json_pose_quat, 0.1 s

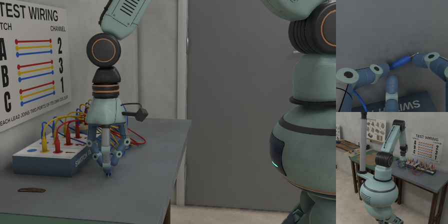R 461 158 25, -1 4 -100, 72 70 2, 28, tips 0 -13 146, 34 20 147, -12 7 147. Base. Camera 224 885 308, 13 -97 -22, -99 -14 0
{"arm": {"position": [0.461, 0.158, 0.025], "rotation": [0.015, -0.388, -0.921, -0.018], "gripper": 0.028, "thumb": [0.000, -0.013, 0.146], "index": [0.034, 0.020, 0.147], "middle": [-0.012, 0.007, 0.147]}, "base": [0.000, 0.000, 0.000]}

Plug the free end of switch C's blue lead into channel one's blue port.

{"arm": {"position": [0.461, 0.158, 0.017], "rotation": [0.012, -0.386, -0.922, -0.019], "gripper": 0.029, "index": [0.035, 0.021, 0.147], "middle": [-0.012, 0.006, 0.147]}}
